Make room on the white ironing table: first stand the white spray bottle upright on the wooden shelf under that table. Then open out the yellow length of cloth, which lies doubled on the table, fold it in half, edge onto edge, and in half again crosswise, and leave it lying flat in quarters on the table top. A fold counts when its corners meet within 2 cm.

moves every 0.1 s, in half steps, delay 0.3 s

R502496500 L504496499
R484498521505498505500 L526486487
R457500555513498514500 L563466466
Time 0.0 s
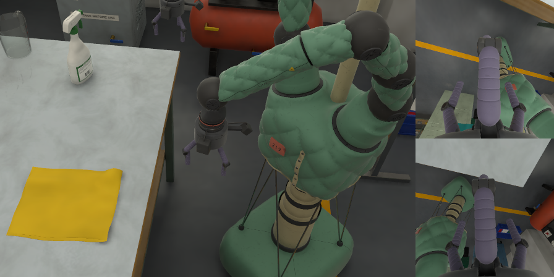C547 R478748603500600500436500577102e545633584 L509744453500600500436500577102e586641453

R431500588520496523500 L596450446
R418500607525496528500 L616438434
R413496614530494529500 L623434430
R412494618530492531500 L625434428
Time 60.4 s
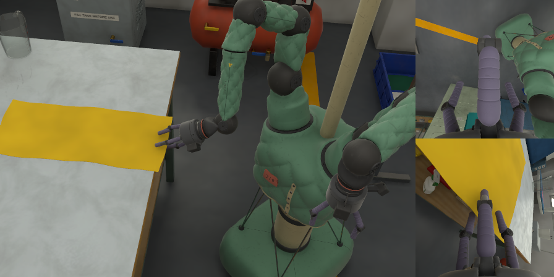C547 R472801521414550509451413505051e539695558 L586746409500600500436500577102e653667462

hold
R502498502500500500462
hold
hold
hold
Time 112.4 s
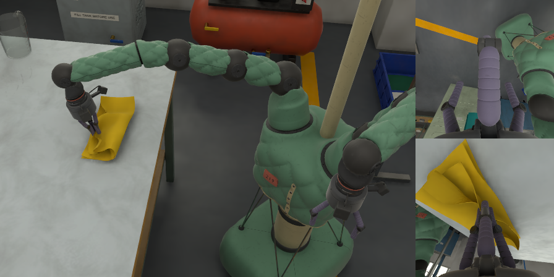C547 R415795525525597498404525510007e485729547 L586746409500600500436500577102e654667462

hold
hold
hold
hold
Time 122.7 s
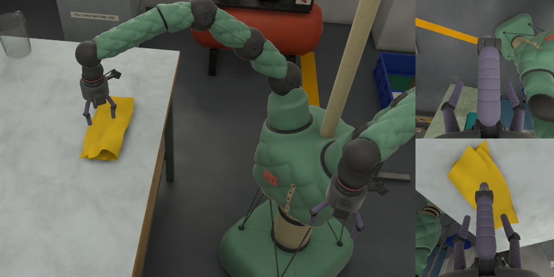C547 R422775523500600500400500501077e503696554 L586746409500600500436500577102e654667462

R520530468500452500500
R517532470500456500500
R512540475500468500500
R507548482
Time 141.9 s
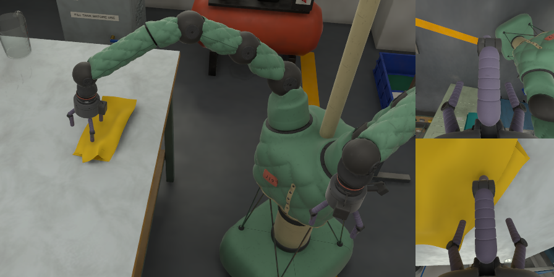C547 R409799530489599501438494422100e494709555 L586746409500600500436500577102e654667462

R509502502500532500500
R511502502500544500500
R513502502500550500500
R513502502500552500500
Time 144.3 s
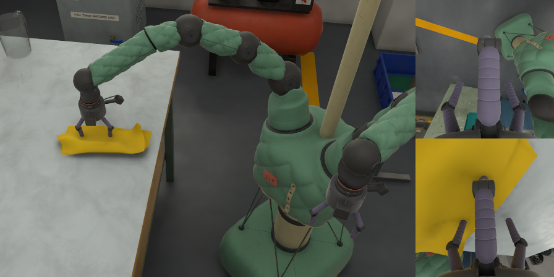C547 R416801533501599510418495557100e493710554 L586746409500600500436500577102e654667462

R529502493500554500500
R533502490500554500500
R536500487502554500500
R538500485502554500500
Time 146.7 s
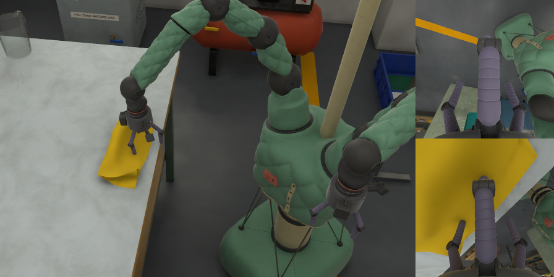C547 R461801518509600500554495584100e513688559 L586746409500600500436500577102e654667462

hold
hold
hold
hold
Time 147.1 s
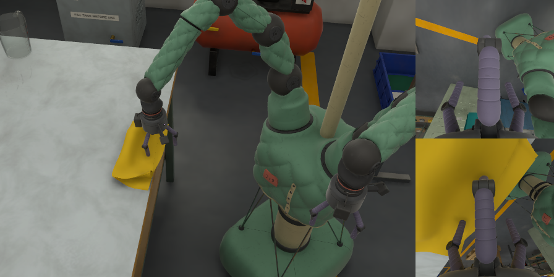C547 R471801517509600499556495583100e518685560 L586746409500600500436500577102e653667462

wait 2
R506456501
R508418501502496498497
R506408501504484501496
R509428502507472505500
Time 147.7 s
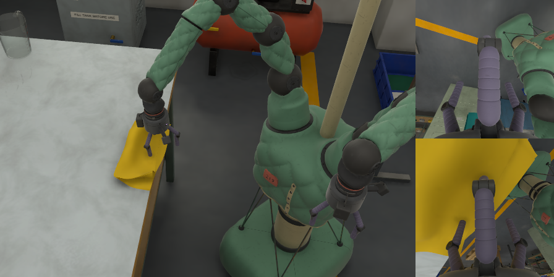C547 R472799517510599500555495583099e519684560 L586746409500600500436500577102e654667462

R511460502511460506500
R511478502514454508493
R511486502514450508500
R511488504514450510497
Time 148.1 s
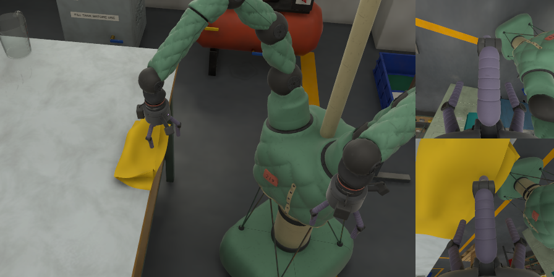C547 R473788517507600505543493590094e524680562 L586746409500600500436500577102e654667462

R511488504514450510500
R511488504514450510497
R509488502514450510500
R509488502514450510497
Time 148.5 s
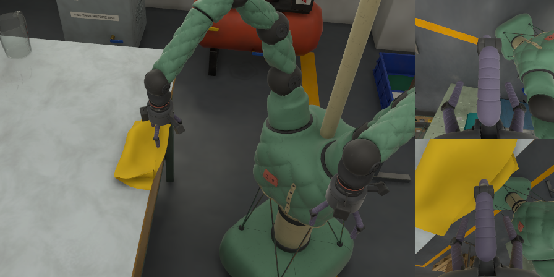C547 R474787518500599513518487598086e527678561 L586746409500600500436500577102e654667462

R508488501514450510500
R511488502514452510497
R511488502514452510500
R511488502514450510496
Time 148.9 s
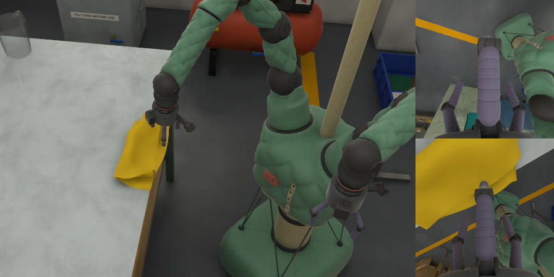C547 R475785518492598519495481598082e529677560 L586746409500600500436500577102e654667462

R509488502514450510500
R508488501514450510497
R508488501514450510500
R510488500514450510497
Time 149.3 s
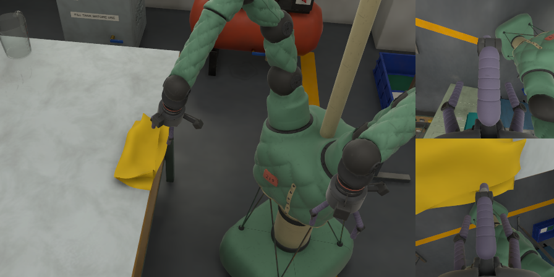C547 R477784518480595523468472590073e533676561 L586746409500600500436500577102e653667462

R511488502514450510500
R511488502514450510497
R510488500514450510500
R508488501514450510496
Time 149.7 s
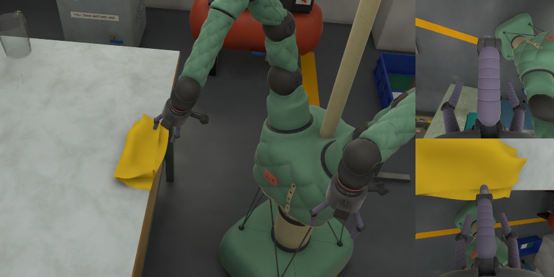C547 R478782518469592523447463576066e536674562 L586746409500600500436500577102e653667462

R510488500514450510500
R510488500514452510497
R510488500514452510500
R510488500514450510497
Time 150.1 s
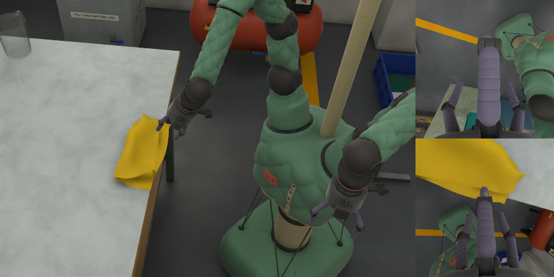C547 R479781518458589520431455556059e540673565 L586746409500600500436500577102e653667462

R510488500514450510500
R510488500514450510497
R510488500514450510500
R510488500514452508500
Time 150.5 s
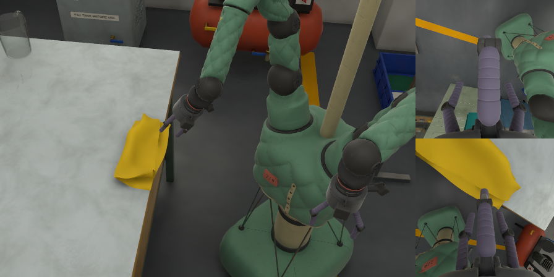C547 R480780518450585515422448536054e544672568 L586746409500600500436500577102e653667462

R508490499509466506500
R504492501505480503500
R502496500
hold
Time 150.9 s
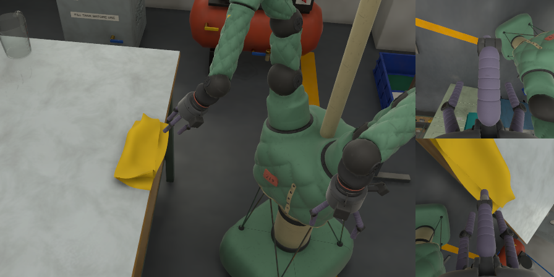C547 R482778517443582507419443510051e548672572 L586746409500600500436500577102e653667461

hold
hold
hold
hold
R501498504
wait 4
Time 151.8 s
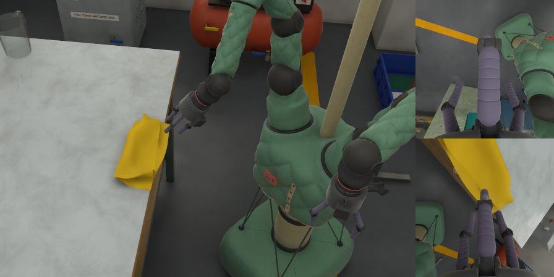C547 R482778517443582506419442508051e548672573 L586746409500600500436500577102e653667461

R504524501503500516500
R508550501504500532500
R512574500506500544500e450540428
R514580497503500550500e438554408
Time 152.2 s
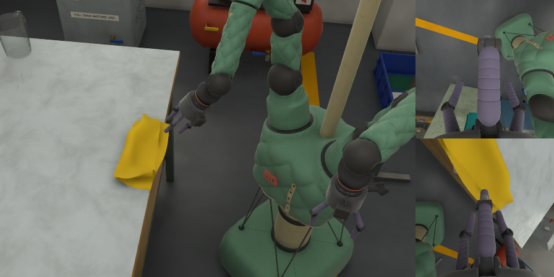C547 R482780518440580506420440508051e548672573 L586746409500600500436500577102e653667461

R511578496504498552500
R505572495503498550500
R487560498501498538500
R468546502498498525500
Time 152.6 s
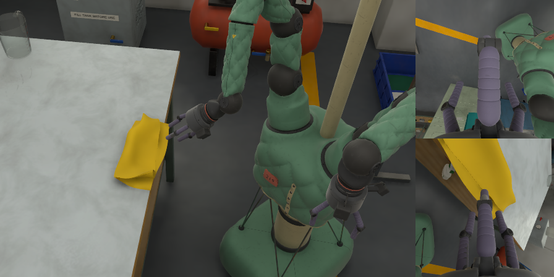C547 R483791518424565509436424506051e540679560 L586746409500600500436500577102e653667462

R446532506498498513500
R439522509499498506500
R450514507501500504500
hold
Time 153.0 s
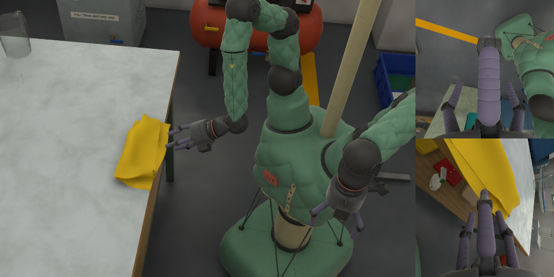C547 R479799518414551509449414505051e531689550 L586746409500600500436500577102e654667462

hold
R498498502500500500460
R500498502500500500460
R500498502500500500460
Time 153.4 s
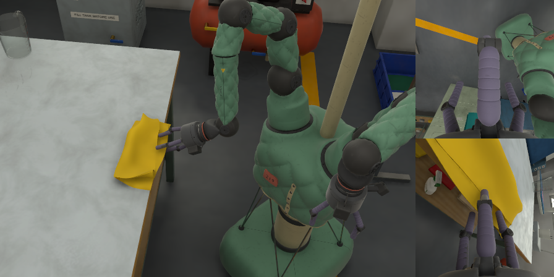C547 R473801518414550509451413505051e527692550 L586746409500600500436500577102e654667462

hold
R500496502500500500462
R502498502
hold
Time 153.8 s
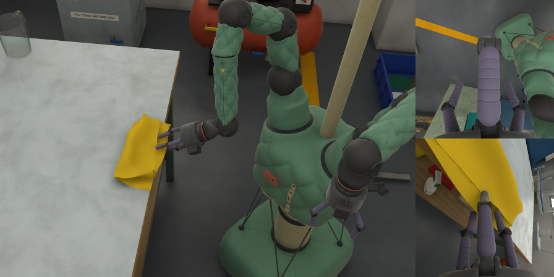C547 R473801518414549509451413505030e527692550 L586746409500600500436500577102e654667462

hold
hold
hold
hold
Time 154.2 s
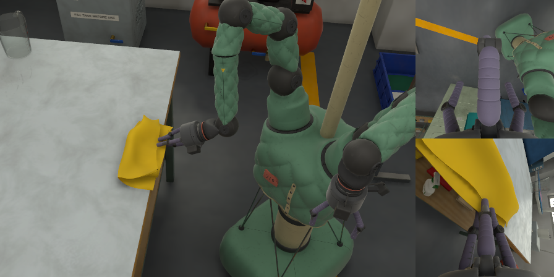C547 R472800518413548509453412505013e527692550 L586746409500600500436500577102e653667461

hold
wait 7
R501486504498500480500
R493458505498500466500
R485434507496500456500
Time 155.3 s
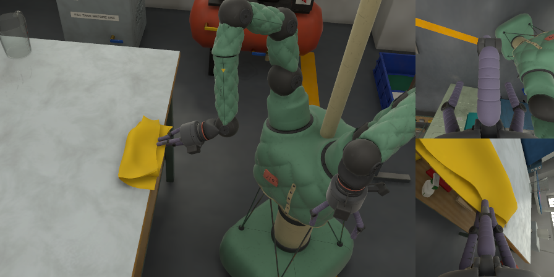C547 R472800518412547509453412505011e527692550 L586746409500600500436500577102e653667461

R478420504496500454500
R472422503493498452500
R466430502493498449500
R460436503493500449500
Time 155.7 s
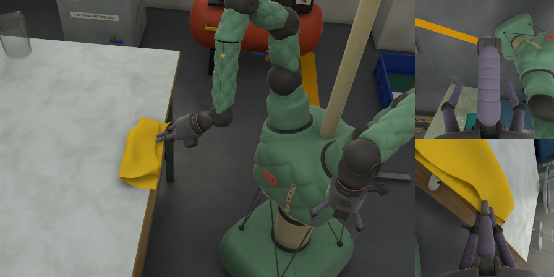C547 R469791519424565509436424506009e534682560 L586746409500600500436500577102e653667462

R456442502493500449500
R454448502493500449500
R448454504493498449500
R446460504493498449500
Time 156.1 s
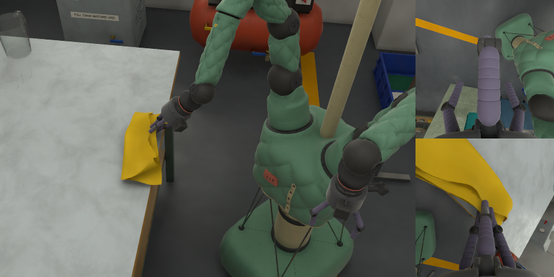C547 R464783520442581507419442508009e538674567 L586746409500600500436500577102e653667462

R443466502492498447500
R442474503492498447500
R438480503492498447500
R436484504493498449500
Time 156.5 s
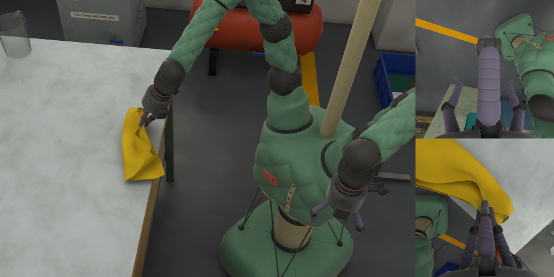C547 R455776521466594505407466510009e533673567 L586746409500600500436500577102e654667462

R440486503493498450500
R458490502493498465500
R476494502496500478500
hold
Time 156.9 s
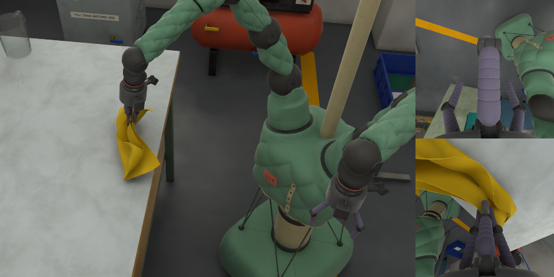C547 R445774521494600501401494510009e519680562 L586746409500600500436500577102e654667462

hold
hold
hold
hold
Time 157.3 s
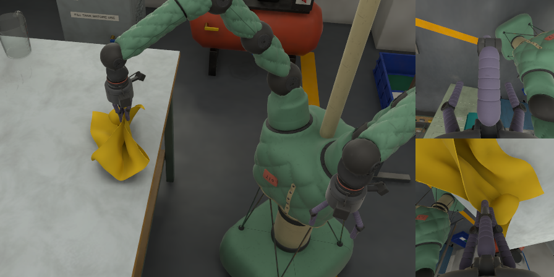C547 R442773522503600500401503510009e514684560 L586746409500600500436500577102e654667462

hold
hold
hold
hold
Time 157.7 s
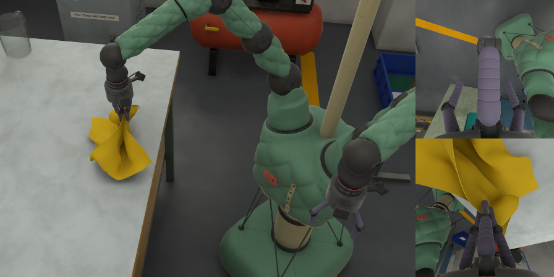C547 R442773522503600500401503510009e514684560 L586746409500600500436500577102e654667462

hold
hold
hold
hold
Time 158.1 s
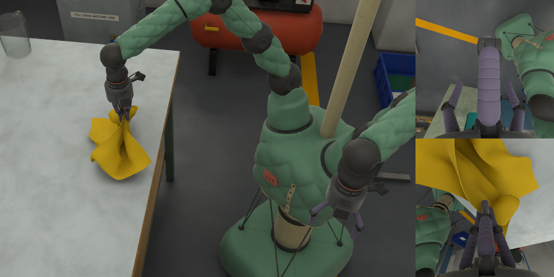C547 R442773522503600500401503510009e514684560 L586746409500600500436500577102e654667462

hold
hold
hold
hold
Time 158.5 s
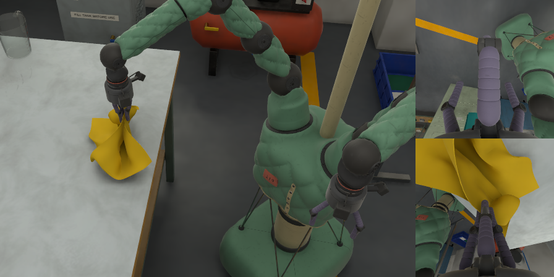C547 R442773522503600500401503510009e514684560 L586746409500600500436500577102e654667462

R478498504499500486500
R453500509497500474500
R431502511495500464500
R425508514495500462500
R428512515496500468500
R432516517498500476500
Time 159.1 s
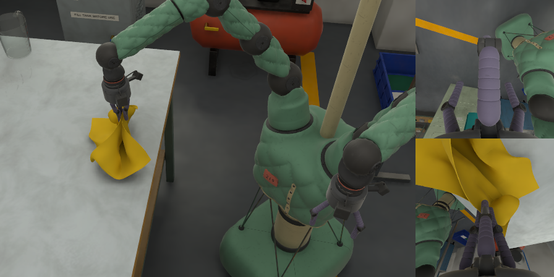C547 R438773522511599499401511510009e506691557 L586746409500600500436500577102e654667462

R444516514499500484500
R452514513498500488500
R459512510499500492500
R469510508499500494500
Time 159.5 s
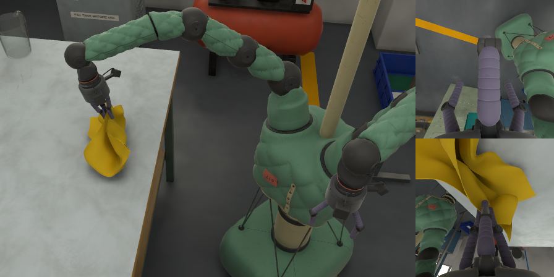C547 R426775524527596497404527510009e492711550 L586746409500600500436500577102e654667462

R483508507
hold
hold
R504496501
